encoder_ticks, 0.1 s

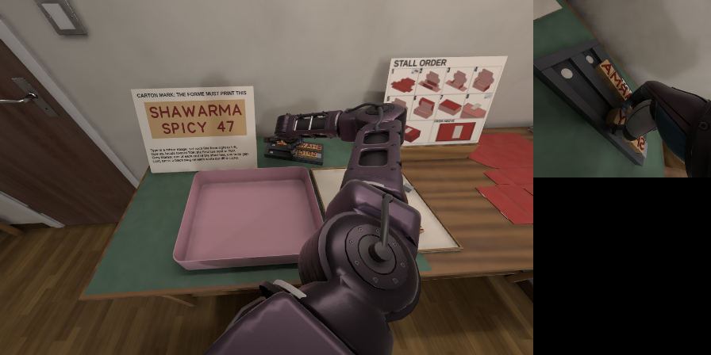R joints 98 83 -121 89 49 -71 78, 390 -576 32, -24 -13 -96, 47 -88 0, 14, tips 12 20 105, 13 55 105, 6 38 53, -9 36 47, -18 35 43. Torso joints 605. Base. Head -49 49. Camera 102 -63 523, 43 -50 -75, -76 -65 0
3164,2991,668,3059,2603,1243,2937,14,12,20,105,13,55,105,6,38,53,-9,36,47,-18,35,43,605,0,0,2048,1488,2601

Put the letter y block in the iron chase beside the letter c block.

3163,2999,668,3063,2597,1246,2936,0,13,38,100,15,38,99,6,38,53,-9,36,47,-18,35,43,604,0,0,2048,1489,2601
